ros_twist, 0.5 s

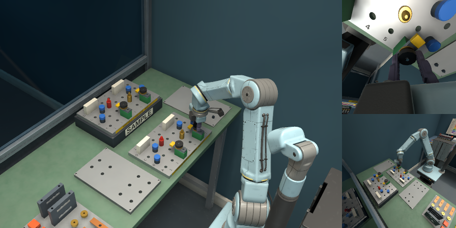R 438 -250 946, 0 0 -100, 80 -61 0, 32. Base. Camera -135 823 2070, 42 -63 -66, -81 -58 4

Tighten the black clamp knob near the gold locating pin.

twist: {linear: {x: 0.029, y: 0.010, z: 0.000}, angular: {x: 0.00, y: 0.00, z: -2.03}}
gripper: {position: 0.025}
cmd_vel: {linear: {x: 0.000, y: 0.000}, angular: {z: 0.000}}
